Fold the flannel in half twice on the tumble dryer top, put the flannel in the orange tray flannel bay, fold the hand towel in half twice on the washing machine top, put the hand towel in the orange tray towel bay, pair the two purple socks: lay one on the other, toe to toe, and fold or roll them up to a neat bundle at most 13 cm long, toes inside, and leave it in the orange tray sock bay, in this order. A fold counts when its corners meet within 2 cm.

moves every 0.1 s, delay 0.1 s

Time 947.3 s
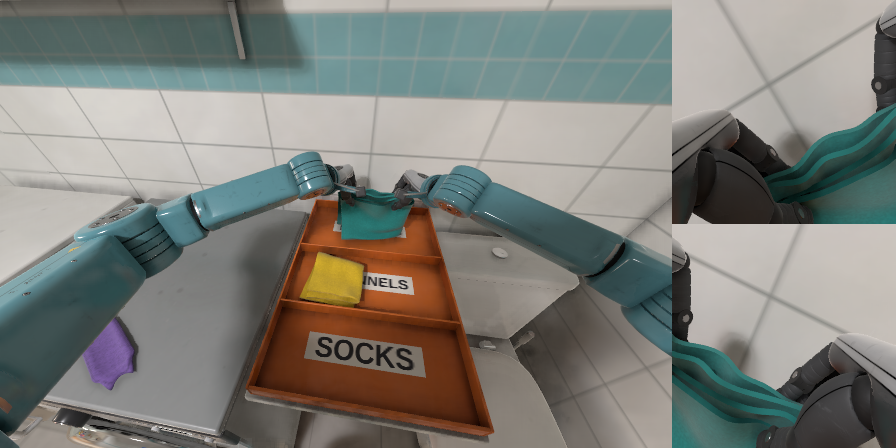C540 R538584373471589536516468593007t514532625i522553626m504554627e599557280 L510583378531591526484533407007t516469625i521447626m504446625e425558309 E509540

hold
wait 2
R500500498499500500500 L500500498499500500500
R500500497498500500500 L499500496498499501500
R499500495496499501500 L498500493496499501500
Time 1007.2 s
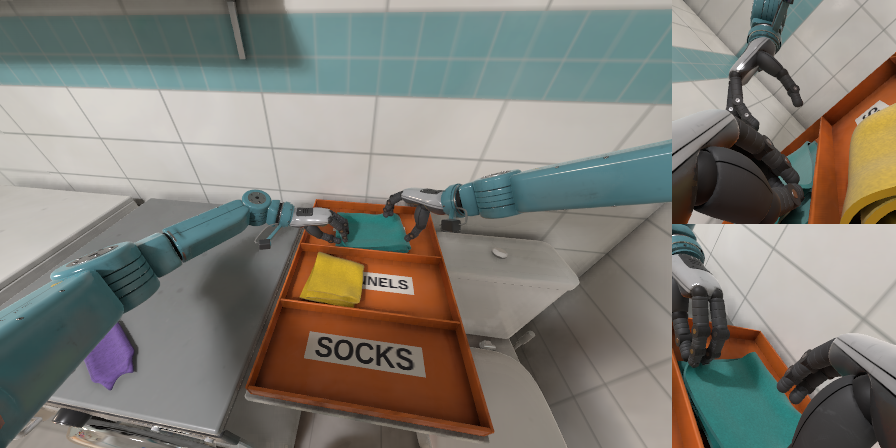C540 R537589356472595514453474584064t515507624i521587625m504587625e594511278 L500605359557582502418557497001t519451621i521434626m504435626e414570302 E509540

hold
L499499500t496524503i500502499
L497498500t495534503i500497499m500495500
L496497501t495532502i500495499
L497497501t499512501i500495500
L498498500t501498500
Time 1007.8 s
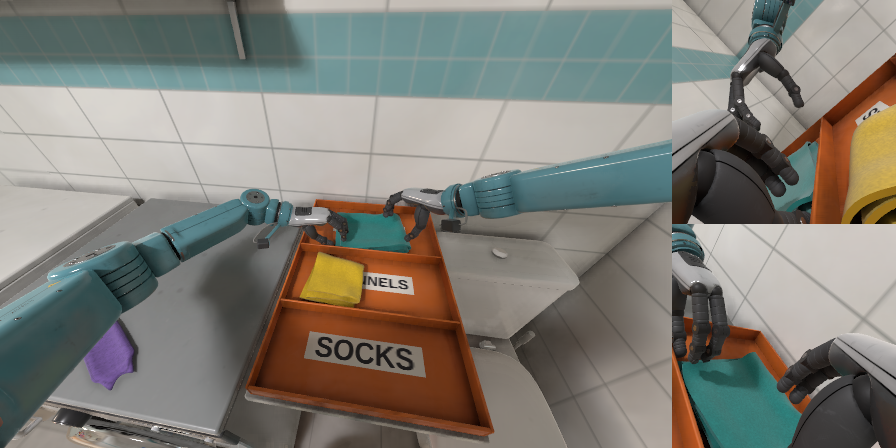C540 R537589356472595514453474584064t515507624i521587625m504587625e594511278 L499604359557582502418557497035t514482624i521431625m504431626e413570302 E509540

hold
hold
hold
hold
L498498501
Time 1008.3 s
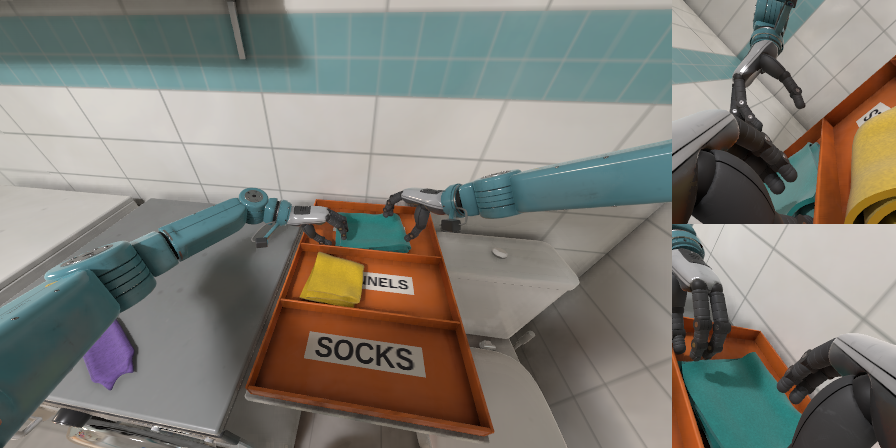C540 R537589356472595514453474584064t515507624i521587625m504587625e594511278 L498604359557582502418557497032t515477624i521430625m504430626e413570302 E509540

L495495502
L492491504
L489489505500499500500
L488489506498497502500
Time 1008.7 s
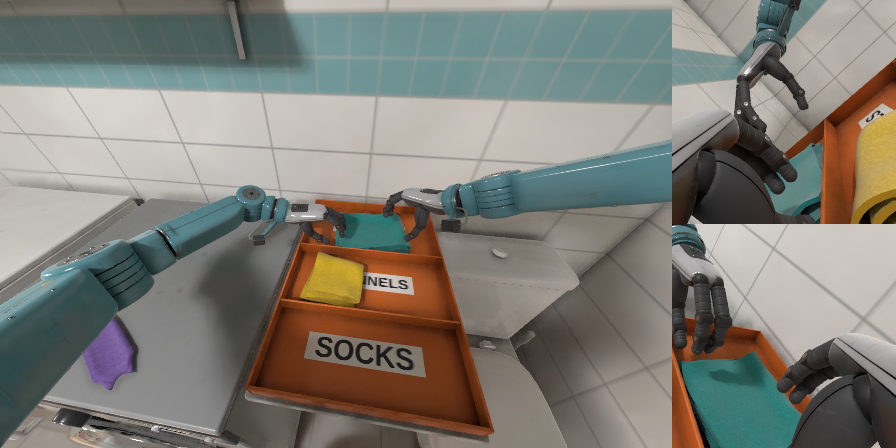C540 R537589356472595514453474584064t515507624i521587625m504587625e594511278 L496601360557582502418557497032t515477624i521430625m504430626e411568302 E509540

L489490507496495504500
L492493508493492506500
L494494509490490508500
L496495509489489509500
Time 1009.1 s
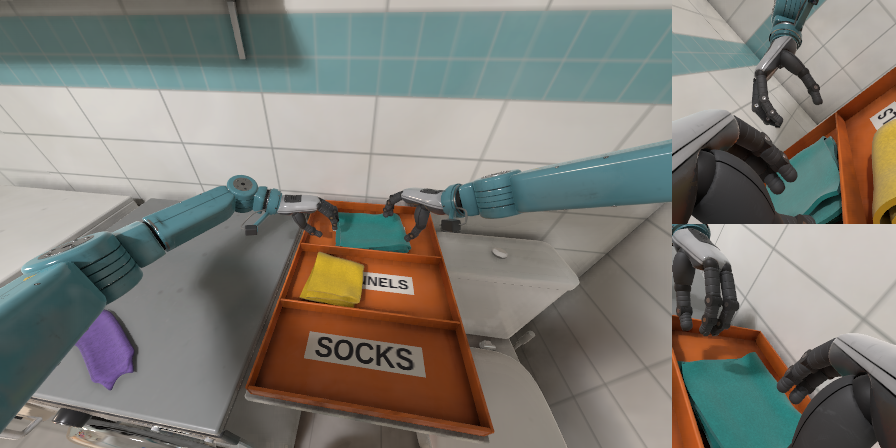C540 R537589356472595514453474584064t515507624i521587625m504587625e594511278 L491598363551586501415551485032t515477624i521430625m504430626e409563303 E509540

L496495510489488510500e501477506
L496496512489488510500
L496495514489488510500
L495497514488488510500
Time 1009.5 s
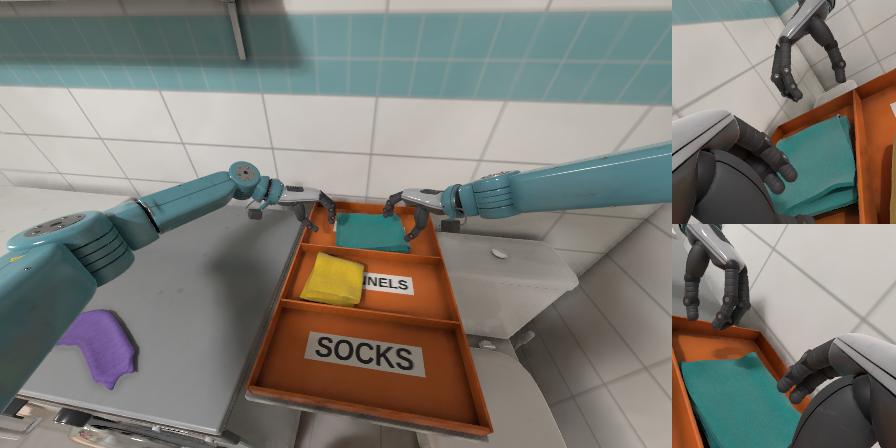C540 R537589356472595514453474584064t515507624i521587625m504587625e594511278 L489597368539592493414534463032t515477624i521430625m504430626e411555306 E509540

L495496516489488509500
L495496515491489508500
L496497513492491508500
L497498510494493506500
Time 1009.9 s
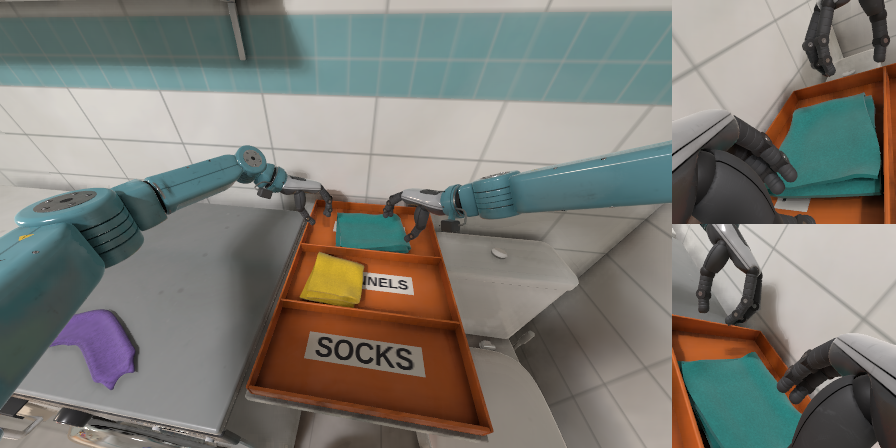C540 R537589356472595514453474584064t515507624i521587625m504587625e594511278 L487595374529594484418516445032t515477624i521430625m504430626e418548309 E509540

L498498507496495504500
L498499503498497502500
L500499501
hold
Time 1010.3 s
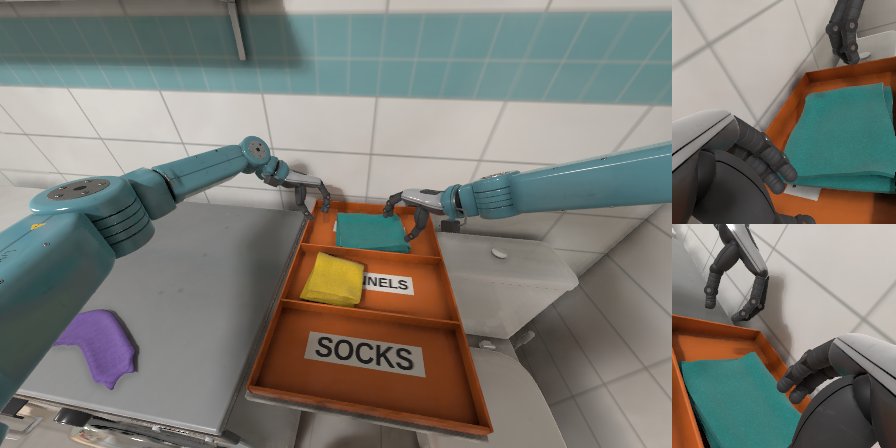C540 R537589356472595514453474584064t515507624i521587625m504587625e594511278 L486594376525595481421509439032t515477624i521430625m504430626e420547310 E509540

hold
hold
R502496500500498500500t500506500i500494500m500495500 L499497500500498501500t500504500i500496500m500496500
R504492499501497499500 L498492500501495501500
R508487497501496499500m500495500e504492493 L497487498503492502500e482483496
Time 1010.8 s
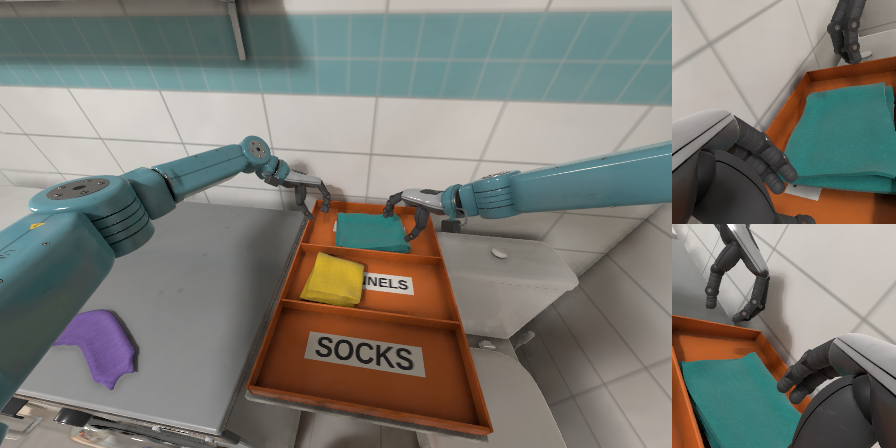C540 R538588356472595514451474583059t515510624i521584625m504585625e593510277 L486593376525595482422508438035t515478624i521428625m504428626e418545309 E509540

R513484495501495498500t500504500m500499500e510493490 L493483497504489503500
R520481493501493498500t501509500i500494500m500497500 L488479495504486503500
R524479491502492498500t500502500i500498500m500499500e517493483 L483477493505484502500
R529483488501492497500t500498500i500500501 L478481491505484503500
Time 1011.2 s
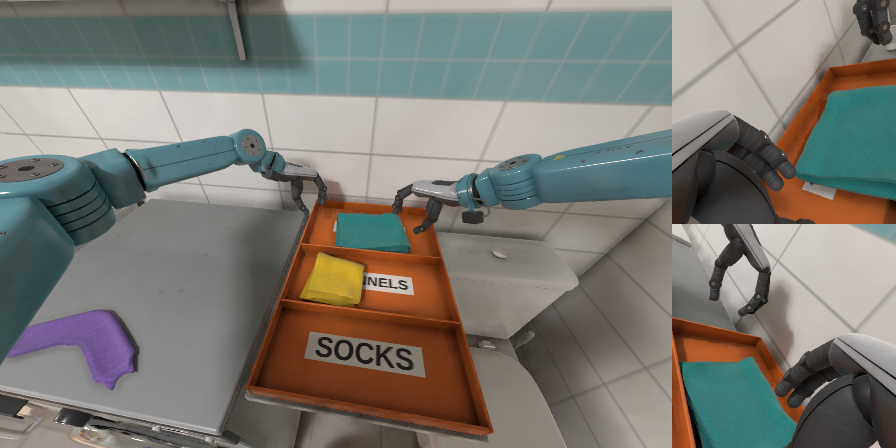C540 R544581354474596513444473578047t515517624i521579625m504581625e599507272 L482586375524597492434510425039t515480624i521426625m504426626e407534305 E509540

R532486487501492497500i500503500 L476484491504484503500
R534490485502492498500i500502500 L475486491504484503500
R534495484501493498500 L474490490504483503500
R529498486501494498500e523511483 L477494491502483503500
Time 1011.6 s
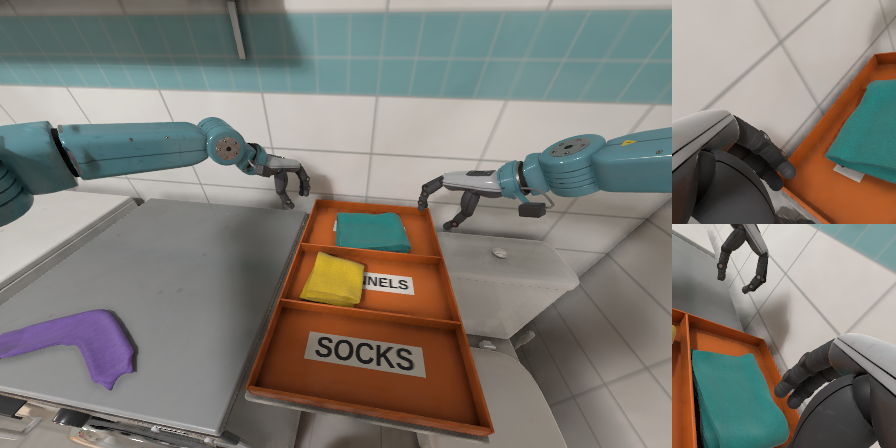C540 R558575347475596513434473570052t515514624i521580625m504581625e609507263 L471579371520598504453513413039t515480624i521426625m504426626e397524297 E509540

R524500488501494499500 L480497492501483503500
R523501488501494499500e518514486 L480498493500483503500
R524501487501495499500 L477498493500482503500e492493491
R525500484500495499500e519515481 L474498492500482503500
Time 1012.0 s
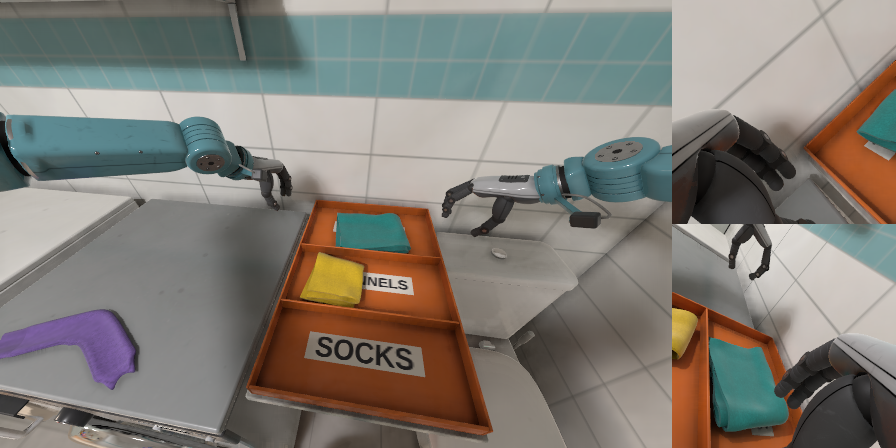C540 R569576342476596513428474564052t515513624i521580625m504581625e617513257 L462578368514599510476513404039t515480624i521426625m504426626e393521293 E509540

R525499481501495499500e520518479 L472496491500483503500
R527500479501495499500e519520477 L470498489500483502500
R527500479501495499500e517519477 L468499488500482503500
R529500479501495499500e516521477 L466499486500482503500
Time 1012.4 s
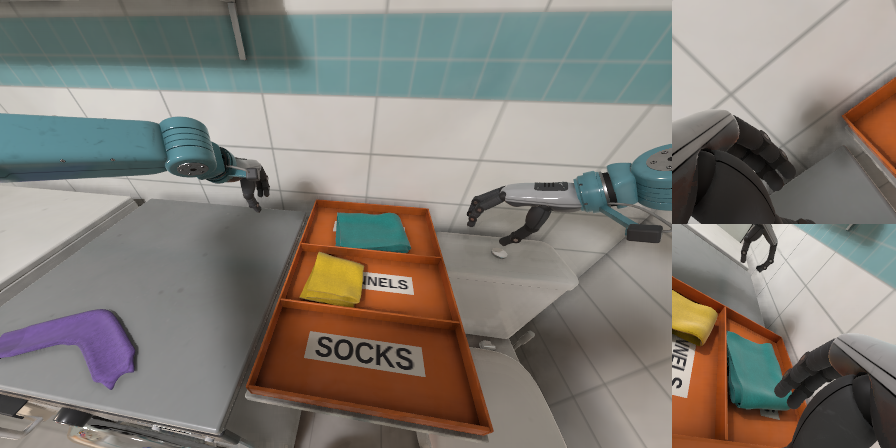C540 R580575333477596513423474558052t515513624i521580625m504581625e625520246 L449576364508599513501513401039t515480624i521426625m504426626e388519288 E509540

R532500478501495499500e514521478 L465498484500483503500
R533502477500495499500e512521479 L463499485500483503500e483509485
R533500476500495499500 L461498487500483503500
R534499475500495499500 L460499486500483503500
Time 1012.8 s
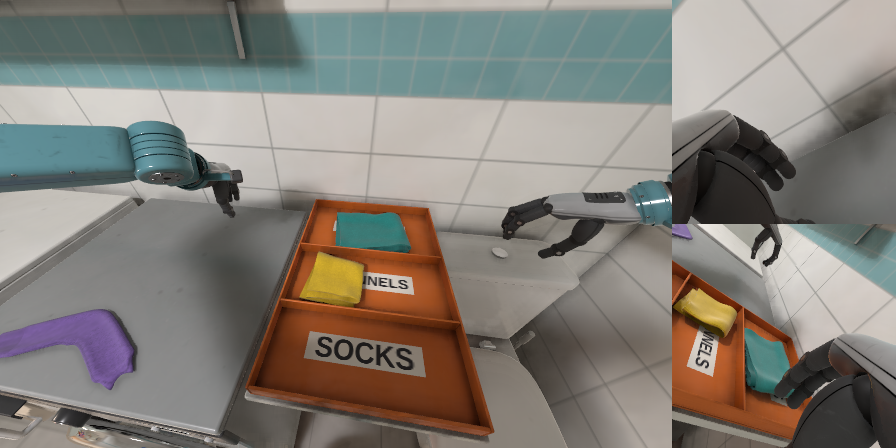C540 R594576324477597512419474552052t515513624i521581625m504581625e630529237 L433576358500599515525515404039t515480624i521426625m504426626e381523281 E509540

R535498474501494499500 L460499485500483503500
R533499475501495500500 L463499486500484503500
R528500478500496500500 L467500488500487502500
R521500484500497499500 L474500491500490502500
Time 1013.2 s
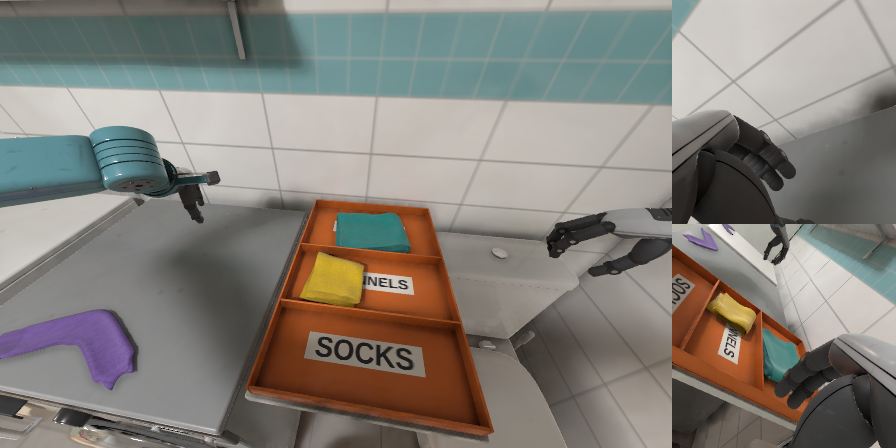C540 R608575313477596512415474545052t515513624i521581625m504581625e632533229 L417575352493599515547516413039t515480624i521426625m504426626e375527275 E509540

R515499489500498499500 L481500494500493501500
R508500494 L490500497500496501500
hold
R500500500
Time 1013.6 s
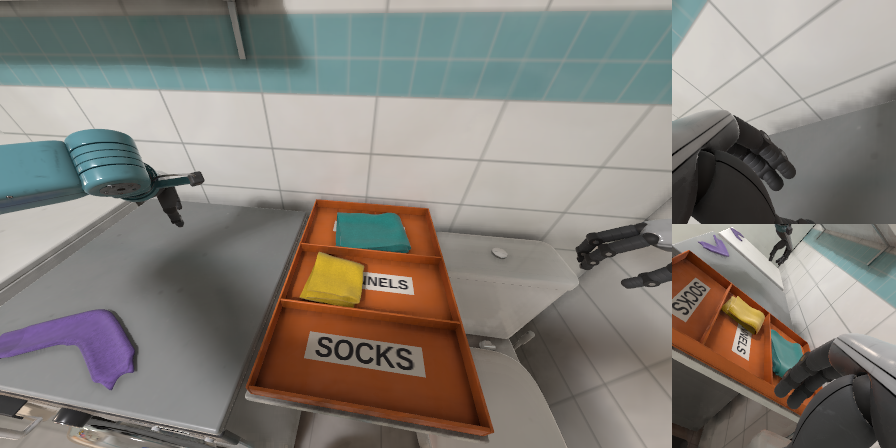C540 R613575309477597512414474543052t515513624i521581625m504581625e633534227 L410575350491598515554517418039t515480624i521426625m504426626e374528272 E509540

hold
B499500500
B492502500
B480507500
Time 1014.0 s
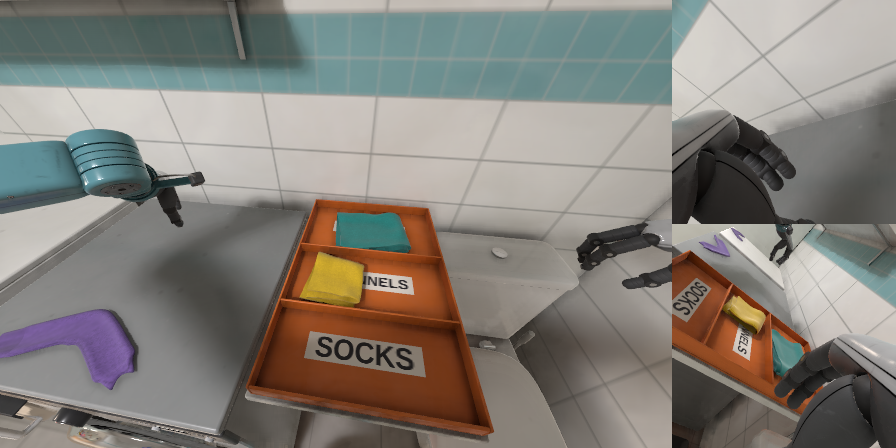C540 R613575309477597511414474543052t515513624i521581625m504581625e632534226 L410576350490598514554517418039t515480624i521426625m504426626e373528272 E509540

B467511501
B456515501
B448518501
B444519501
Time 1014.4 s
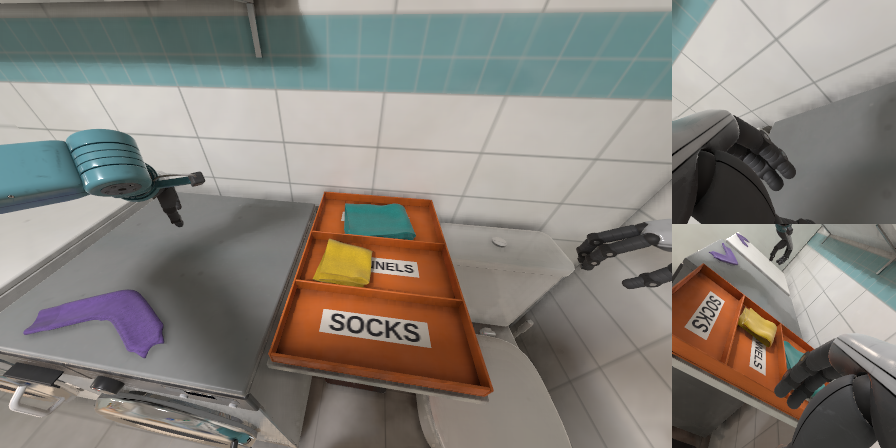C540 R613575309477597511414474543052t515513624i521581625m504581625e632534227 L410575350490598514554517418039t515480624i521426625m504426626e374528272 E509540

B444518501
B448517501
B455515501
B466512500
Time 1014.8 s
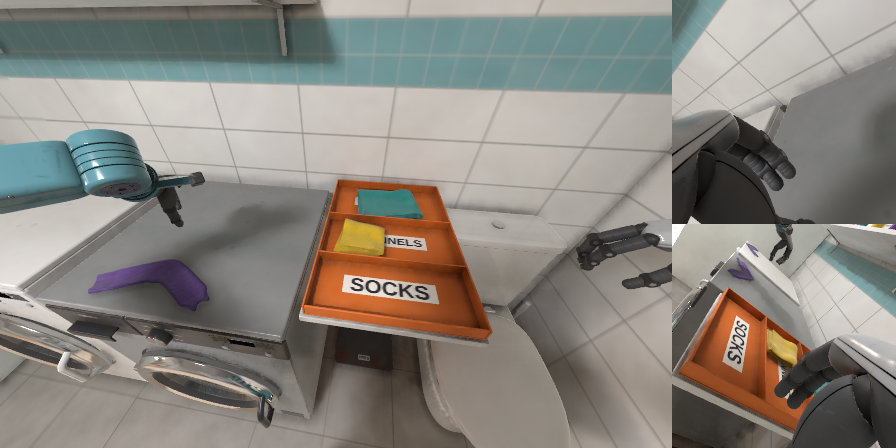C540 R613575309477597512414474543052t515513624i521581625m504581625e633534228 L410575350490598515554518418039t515480624i521426625m504426626e374528273 E509540

B478508500
hold
B499504500
B501509500
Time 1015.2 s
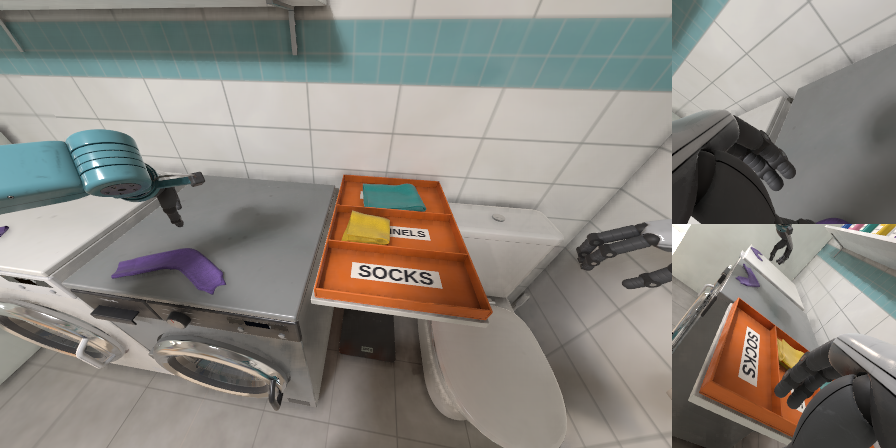C540 R613575309477597512414474543052t515513624i521581625m504581625e632534227 L410575350490598515554518418039t515480624i521426625m504426626e373528272 E509540

B500518500
B499526501
B499533501
B499539501
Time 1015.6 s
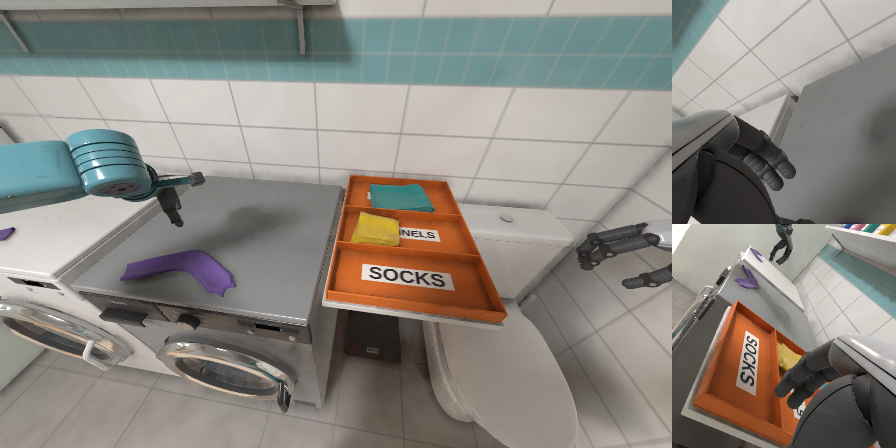C540 R613575309477597512414474543052t515513624i521581625m504581625e633534227 L410575350490598515554518418039t515480624i521426625m504426626e374528273 E509540

B499544500
B499550500
B498555501
B498560501
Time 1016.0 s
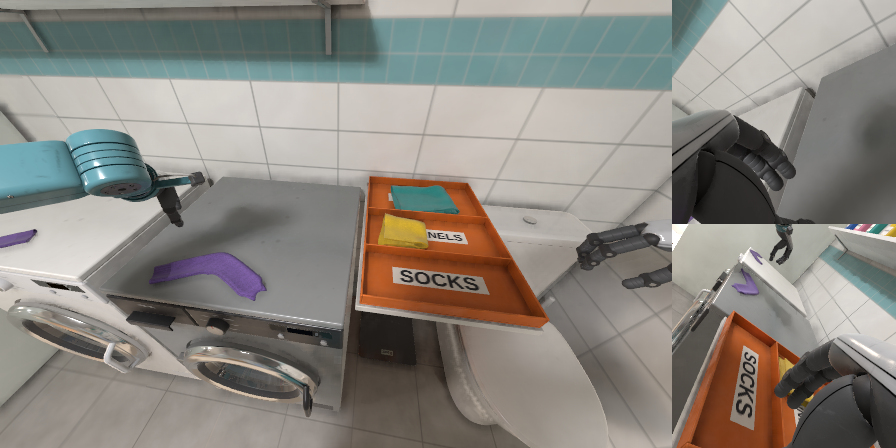C540 R613575309477597512414474543052t515513624i521581625m504581625e632534227 L410575350490598515554518418039t515480624i521426625m504426626e373528272 E509540

B499563501
B499566501
B498568501
B498570501
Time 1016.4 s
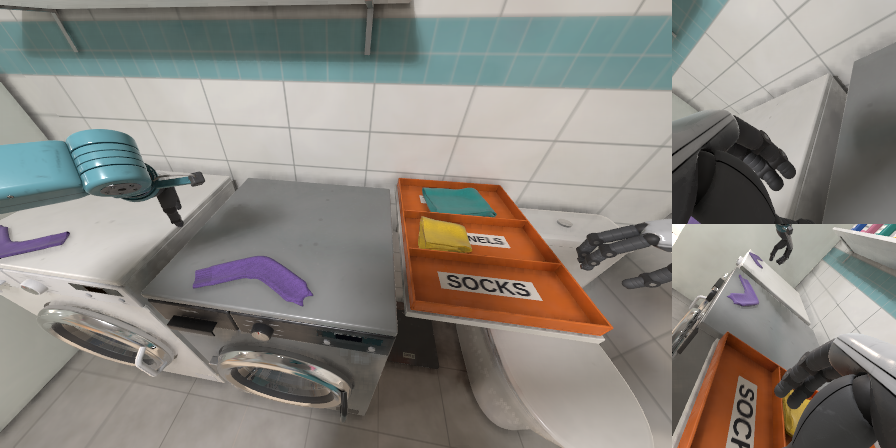C540 R613575309477597512414474543052t515513624i521581625m504581625e633534227 L410575350490598515554517418039t515480624i521426625m504426626e374528272 E509540

B499571501
B499571501
B499570501
B498568501
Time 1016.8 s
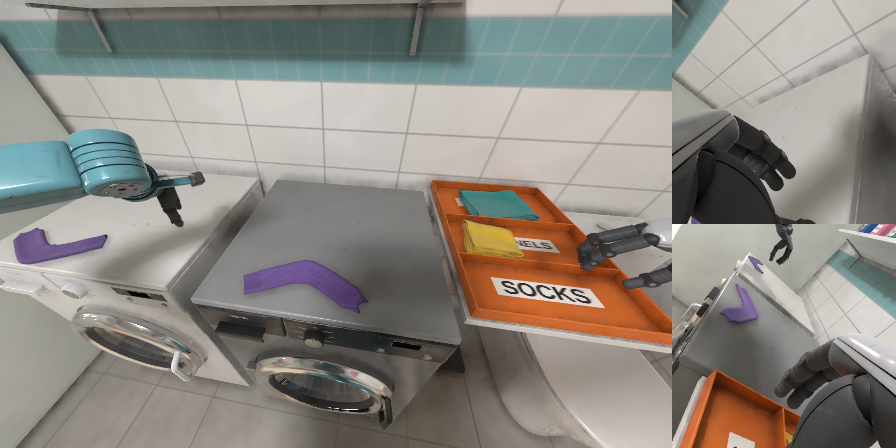C540 R613575309477597512414474543052t515513624i521581625m504581625e633534227 L410575350490598515554517418039t515480624i521426625m504426626e374528272 E509540

B498566501
B499563501
B499559501
B499555500
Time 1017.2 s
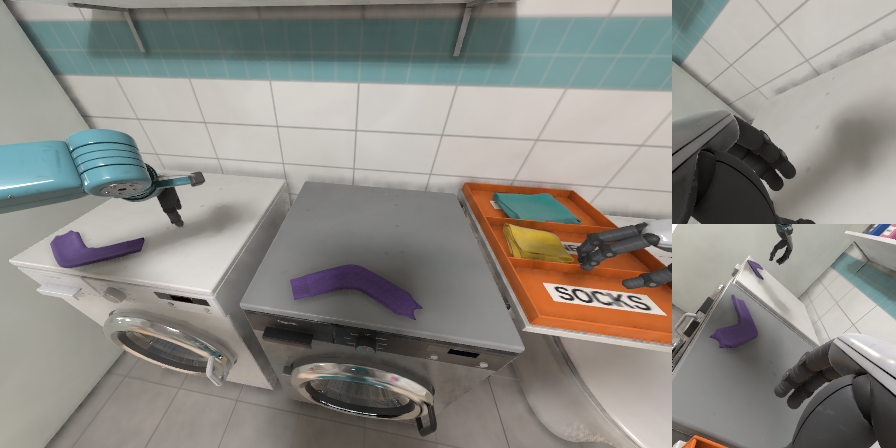C540 R613575309477597512414475543052t515513624i521581625m504581625e633534227 L410576350490598515554517418039t515480624i521426625m504426626e374528272 E509540

B499550500
B499544501
B499538501
B499532500
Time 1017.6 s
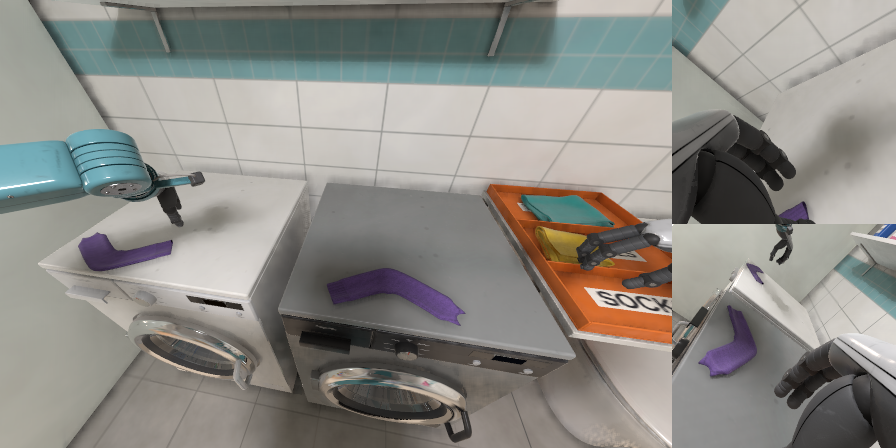C540 R613575309477597512414475543052t515513624i521581625m504581625e633534227 L410576350490598515554517418039t515480624i521426625m504426626e374528272 E509540

B499525500
B500517500
B500510500
hold
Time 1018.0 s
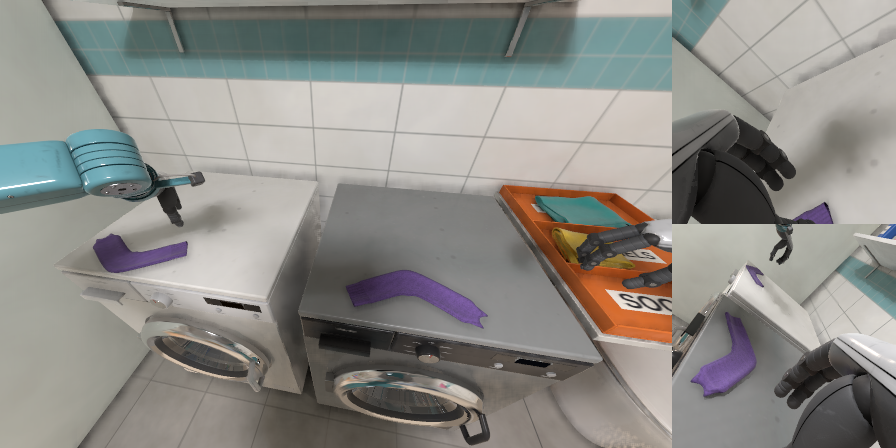C540 R613575309477597512414475543052t515513624i521581625m504581625e633534227 L410576350490598515554517418039t515480624i521426625m504426626e374528272 E509540

hold
L498501501500497500500
L495504502500495499500
L490508504499491499500
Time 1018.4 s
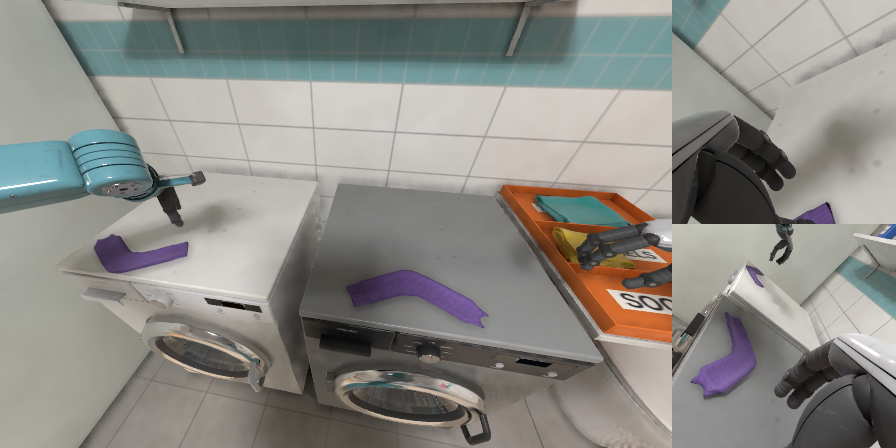C540 R613575309477597512414474543052t515513624i521581625m504581625e633534227 L409576350490599514557517420039t515480624i521426625m504426626e374528273 E509540

L487510504499488498500
L486511505498485498500
L485512506498484498500
L485513507498483498500
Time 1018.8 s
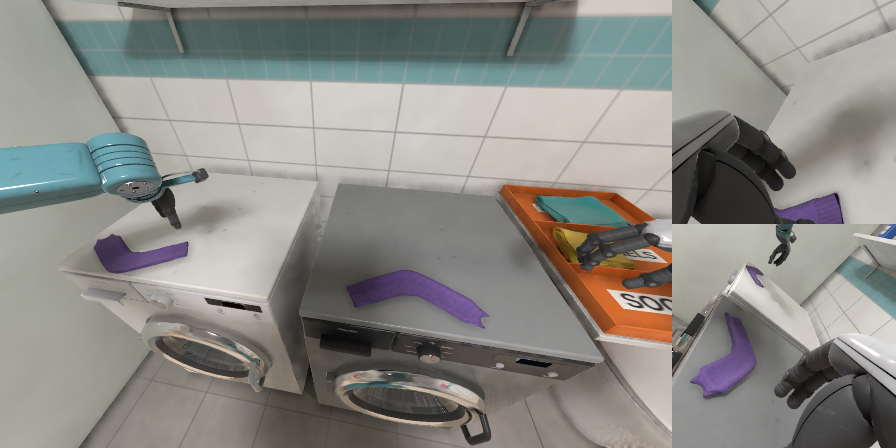C540 R613575309477597512414474543052t515513624i521581625m504581625e633534227 L403581352491599510573513433039t515480624i521426625m504426626e376528277 E509540

L485514507499482498500
L486513506499482498500
L487513505499483498500e510498512
L487512504498483498500
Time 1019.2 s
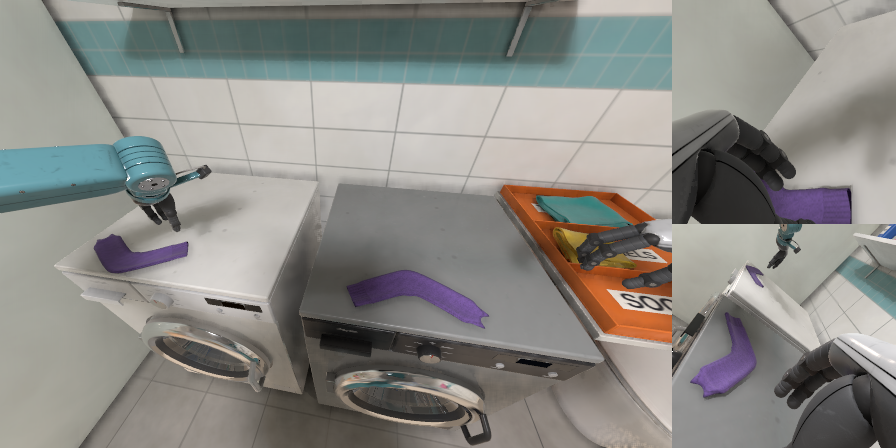C540 R613575309477597512414474543052t515513624i521581625m504581625e633534227 L397587354492600505588509454039t515480624i521426625m504426626e380528282 E509540

L487511504498483498500
L490511504499483498500
L491512503499483498500
L489517503499483497500
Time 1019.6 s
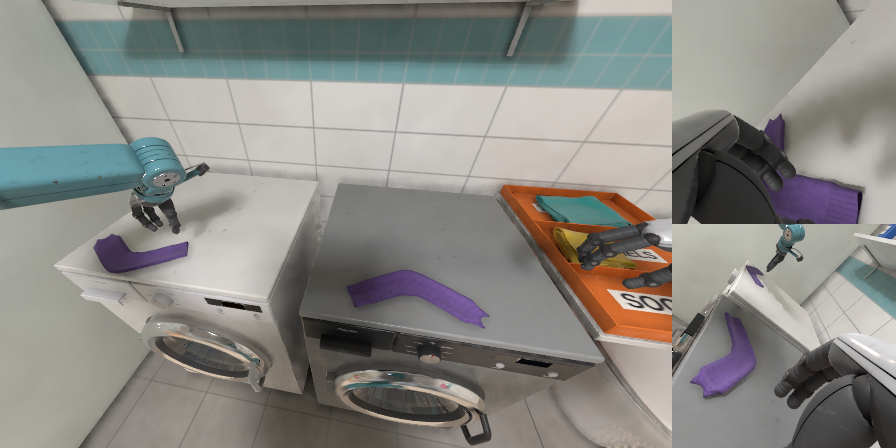C540 R613575309477597512414474543052t515513624i521581625m504581625e633534227 L393591356495600501597505477039t515480624i521426625m504426626e384529287 E509540

L486524503499484497500
L487525502500485498500
L491521501500487498500
L495515500500490498500
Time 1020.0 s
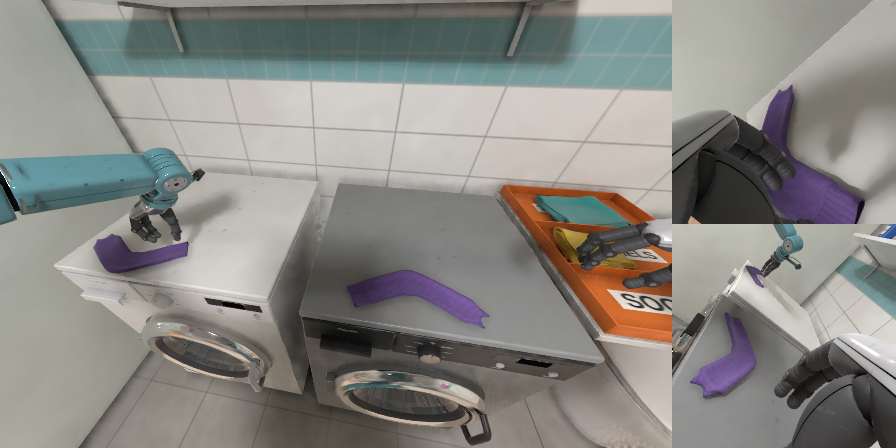C540 R613575309477597512414474543052t515513624i521581625m504581625e633534227 L388601357499600500600501499039t515480624i521426625m504426626e388533291 E509540

L498511499500493499500
L499506499
L499502500500499500500
L500500500
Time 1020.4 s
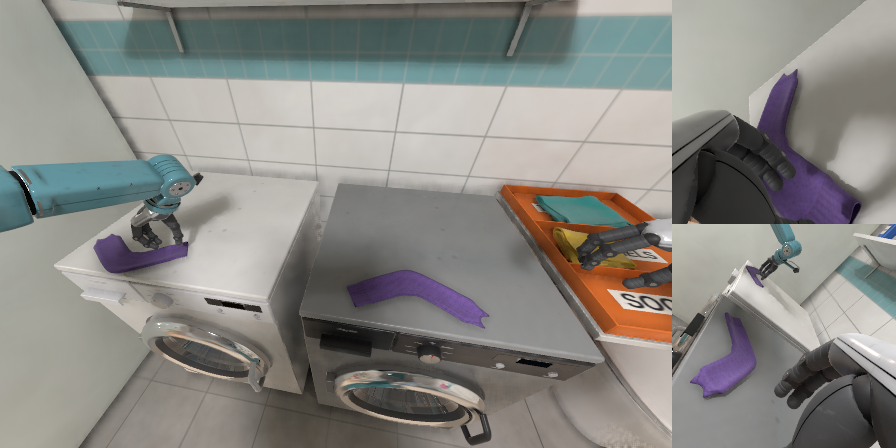C540 R613575309477597512414474543052t515513624i521581625m504581625e633534227 L387604357500600500600500506039t515480624i521426625m504426626e389535293 E509540

hold
hold
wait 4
L499500501
hold
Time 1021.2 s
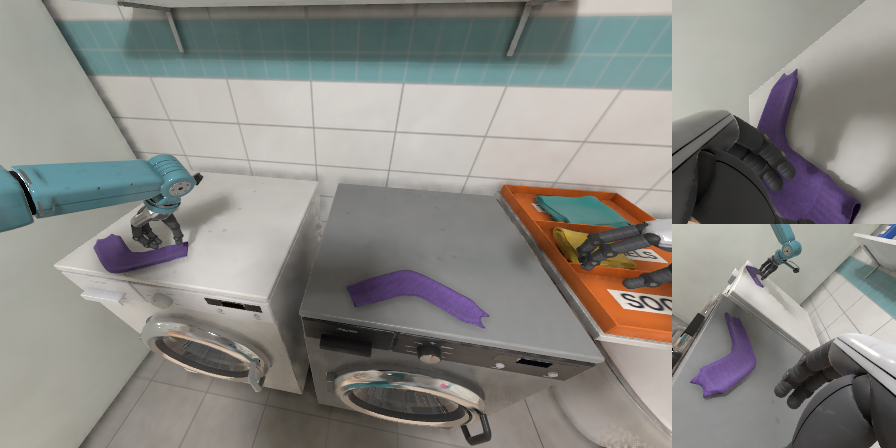C540 R613575309477597512414474543052t515513624i521581625m504581625e633534227 L387604357500600500600500506039t515480624i521426625m504426626e389535293 E509540

hold
hold
L500504499e501498500
L499509499
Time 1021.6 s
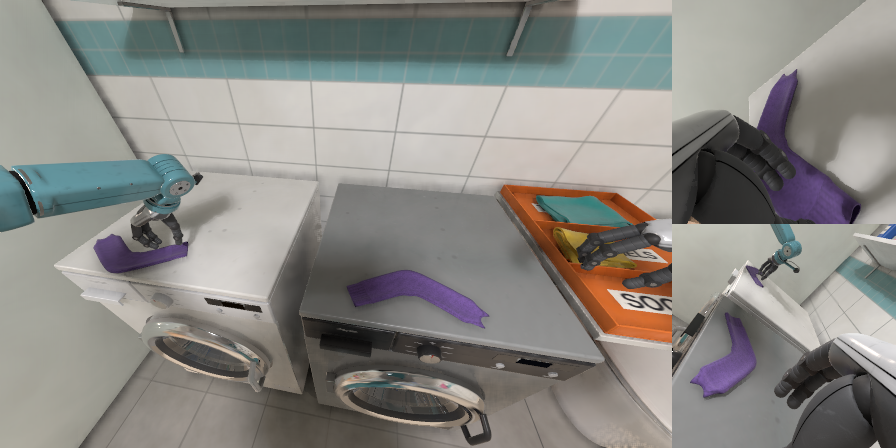C540 R613575309477597512414474543052t515513624i521581625m504581625e633534227 L387605357500600500600500506039t515480624i521426625m504426626e389535293 E509540

L498511500
L498511500501500499500
L498510501
L498509500
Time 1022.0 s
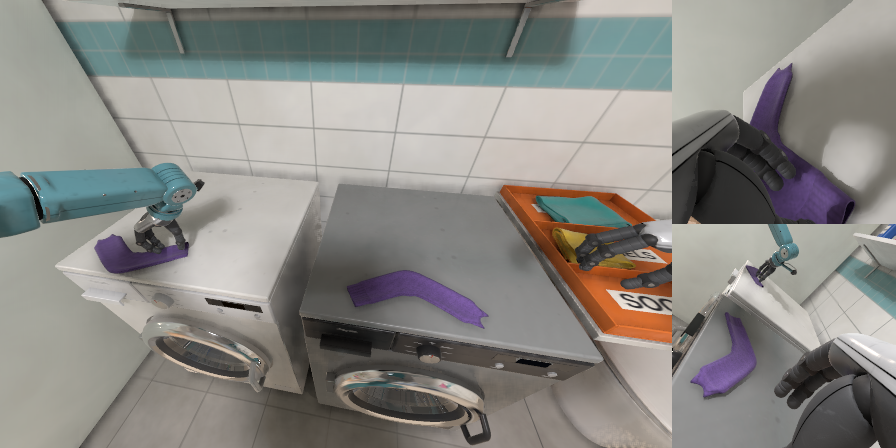C540 R613575309477597512414474543052t515513624i521581625m504581625e633534227 L386610357501600500600499506039t515480624i521426625m504426626e389537293 E509540

L499505500
hold
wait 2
L500502500
L500503500
